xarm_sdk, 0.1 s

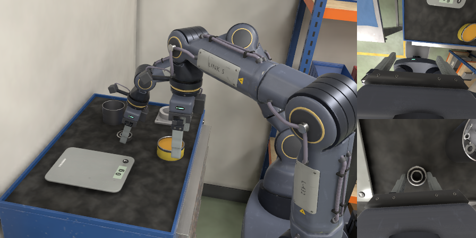R 595 -269 16, 27 2 -96, 8 -100 0, 55. L 367 52 235, 0 0 -100, 0 -100 0, 110. Camera 277 788 696, 12 -87 -48, -98 -17 7
right.set_servo_cartesian([594.6, -268.7, 15.9, 180.0, -15.8, 4.8])
right.set_gripper_position(425)
left.set_servo_cartesian([367.0, 51.6, 234.8, -180.0, 0.1, 0.0])
left.set_gripper_position(850)

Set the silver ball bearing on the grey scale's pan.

right.set_servo_cartesian([594.9, -268.1, 27.9, 180.0, -15.7, 4.8])
right.set_gripper_position(116)
left.set_servo_cartesian([366.9, 51.7, 234.8, -180.0, 0.0, 0.0])
